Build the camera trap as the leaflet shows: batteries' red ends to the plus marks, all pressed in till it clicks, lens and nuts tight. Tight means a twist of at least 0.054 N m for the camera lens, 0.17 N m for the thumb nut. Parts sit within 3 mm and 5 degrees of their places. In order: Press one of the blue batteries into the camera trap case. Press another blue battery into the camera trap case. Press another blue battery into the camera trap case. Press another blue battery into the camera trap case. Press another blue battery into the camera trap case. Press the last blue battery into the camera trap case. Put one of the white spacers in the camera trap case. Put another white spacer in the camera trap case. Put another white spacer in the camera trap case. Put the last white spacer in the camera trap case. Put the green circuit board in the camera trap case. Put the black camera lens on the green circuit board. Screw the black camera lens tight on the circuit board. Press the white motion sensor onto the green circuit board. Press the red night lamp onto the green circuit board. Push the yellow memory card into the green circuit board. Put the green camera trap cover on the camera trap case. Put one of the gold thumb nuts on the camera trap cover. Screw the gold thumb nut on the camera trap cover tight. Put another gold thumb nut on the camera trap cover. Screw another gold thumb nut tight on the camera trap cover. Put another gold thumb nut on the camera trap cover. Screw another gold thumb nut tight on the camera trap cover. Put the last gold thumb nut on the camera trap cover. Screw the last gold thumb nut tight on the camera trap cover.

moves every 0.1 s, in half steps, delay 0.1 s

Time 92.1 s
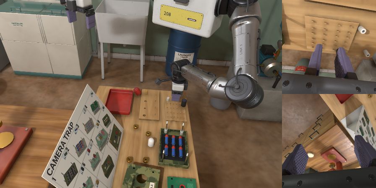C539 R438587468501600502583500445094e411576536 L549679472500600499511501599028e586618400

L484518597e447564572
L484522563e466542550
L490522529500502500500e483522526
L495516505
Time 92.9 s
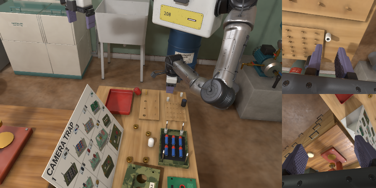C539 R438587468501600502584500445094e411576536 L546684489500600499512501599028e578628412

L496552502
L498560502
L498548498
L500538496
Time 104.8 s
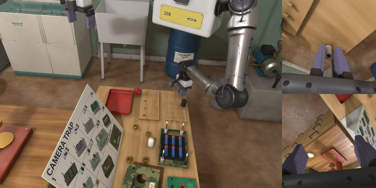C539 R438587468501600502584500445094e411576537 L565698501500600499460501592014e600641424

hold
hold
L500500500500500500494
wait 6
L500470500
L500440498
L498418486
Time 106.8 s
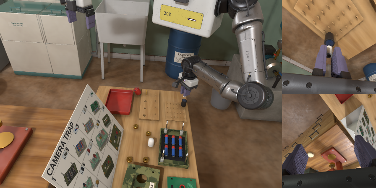C539 R438587468501600502584500445094e411576537 L562677470501600500448500586013e611621401

L488494378500484502500
L487494376500484502500
L487492376500484500500
L483492375500484500500
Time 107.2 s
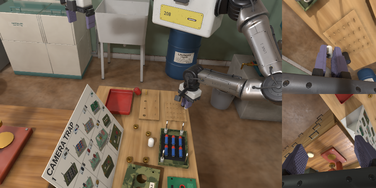C539 R438587468501600502584500445094e411576537 L558675442500600500438500578013e624602392

L479494377500484500500
L479496375498484500500
L479496375498484500500
L483494375500484500500
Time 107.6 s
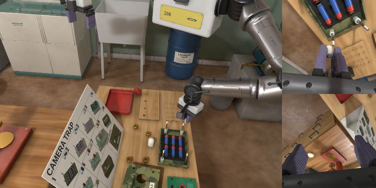C539 R438587468501600502584500445094e411576537 L554674416500600500429500571013e627593389

L487492378500484500500
L490492380498484500500
L491492390498486500500
L493504425500490500500
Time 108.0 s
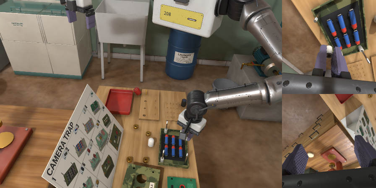C539 R438587468501600502584500445094e411576536 L550672391501600500422501562013e626589387

L497516461
L501522490
L502516498
hold
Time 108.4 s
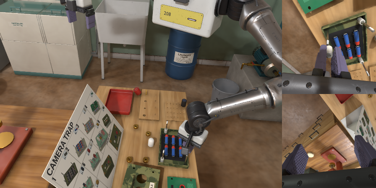C539 R438587468501600502584500445094e411576536 L550675383501600500420500560013e625590387

L500502500
hold
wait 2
L502504500
L502508498
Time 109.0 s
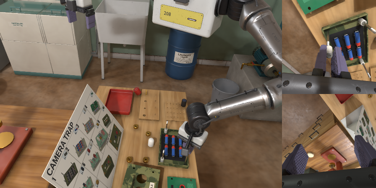C539 R438587468501600502584500445094e411576536 L550676383501600500420501560013e624591387

L502510498
L500510500
L500512500
L500514498
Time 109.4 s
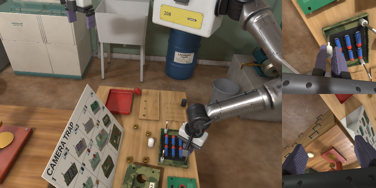C539 R438587468501600502584500445094e411576537 L550676383501600500420500560013e624591387

hold
L502514500
hold
hold
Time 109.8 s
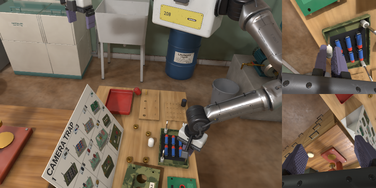C539 R438587468501600502584500445094e411576537 L550678382501600500420501560013e624592388

hold
L500520502
L498542502
L498556502
L498558500
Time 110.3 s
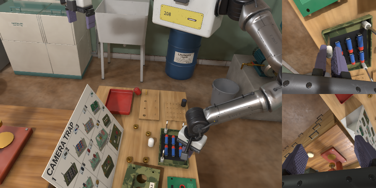C539 R438587468501600502584500445094e411576536 L550684382501600500420501560013e622596388

L500556500
L500550502
L500534502
L500518502
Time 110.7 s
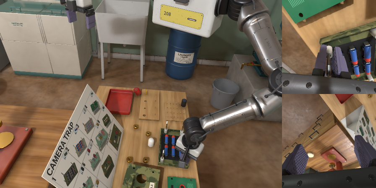C539 R438587468501600502584500445094e411576536 L550695382501600500420501560013e619601390

hold
L500502502500500500514
L500502502500500500506
hold
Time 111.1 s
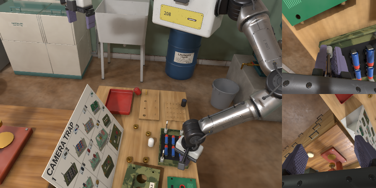C539 R438587468501600502584500445094e411576536 L550696382501600500420501560013e618601390

hold
hold
hold
hold
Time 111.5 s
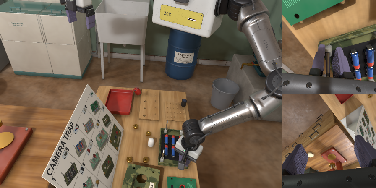C539 R438587468501600502584500445094e411576537 L550696383501600500420501560019e618601390

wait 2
L500470498
L500438498
L500412496
L500408496500498500511e526448485
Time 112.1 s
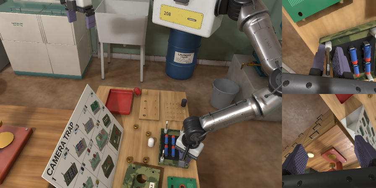C539 R438587468501600502584500445094e411576537 L550688382501600500420501560019e622596389

L492420481500492500500
L481442457500484500500
L466480427502470500500
L455510404502458500500
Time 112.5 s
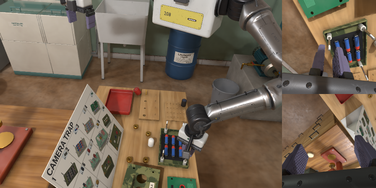C539 R438587468501600502584500445094e411576536 L548673376500600500415501553025e621590386

L447526389500452500500
L445526385498452500500
L453524390498454500500
L463522405498460500500
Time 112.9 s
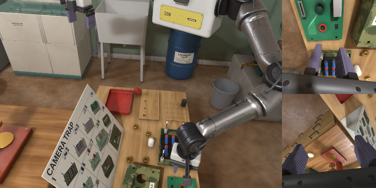C539 R438587468501600502584500445094e411576536 L537678353501600500403500523030e602596386

L479526439498474500500
L489528471498486500500
L499522490
hold
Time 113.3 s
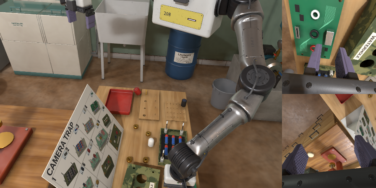C539 R438587468501600502584500445094e411576536 L532683342501600500400501506030e591600389

hold
L500500500500500500500
L500504500
L498522502
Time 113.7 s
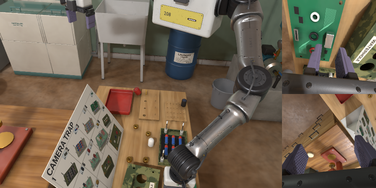C539 R438587468501600502584500445094e411576536 L532683341501600500400501506030e591600389

L498542502
L497552506
L498548504
L498538502
